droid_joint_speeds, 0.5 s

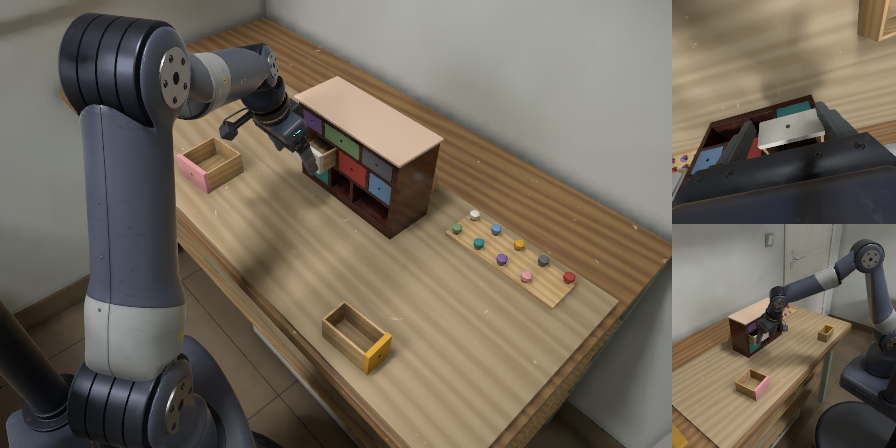R joints -46 33 80 -15 52 -137, 461 351 127, 33 6 -94, -18 98 0, 88. Torso joints 398. Base. Camera 116 -354 747, 37 59 -72, 85 -52 1

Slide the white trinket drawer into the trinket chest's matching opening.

[0.03, 0.04, -0.06, 0.01, 0.00, -0.03, 0.31, 0.000, 0.000, 0.000, 0.000]
